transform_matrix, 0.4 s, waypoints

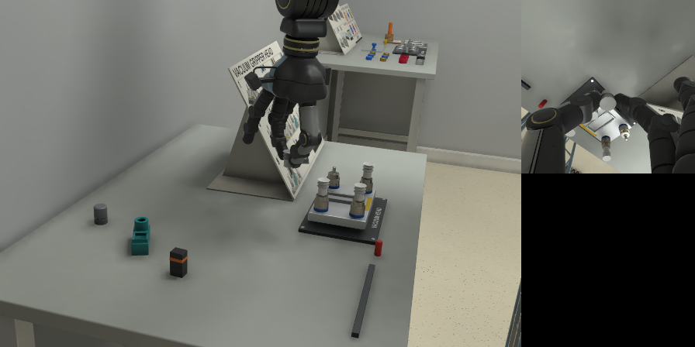R 405 194 150, 5 -3 -100, 81 -58 6, 14, tips 0 -21 175, 30 97 175, 0 17 177, -30 95 176. Base. Camera 49 1141 488, 37 -86 -35, -91 -41 5
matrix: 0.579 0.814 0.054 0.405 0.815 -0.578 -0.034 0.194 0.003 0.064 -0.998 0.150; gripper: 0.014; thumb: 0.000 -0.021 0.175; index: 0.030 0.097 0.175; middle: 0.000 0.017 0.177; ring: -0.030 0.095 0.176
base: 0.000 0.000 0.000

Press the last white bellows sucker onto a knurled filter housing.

matrix: 0.594 0.803 0.043 0.368 0.804 -0.593 -0.034 0.099 -0.001 0.055 -0.998 0.152; gripper: 0.000; thumb: 0.000 0.003 0.164; index: 0.030 0.094 0.177; middle: 0.000 -0.019 0.158; ring: -0.030 0.094 0.176
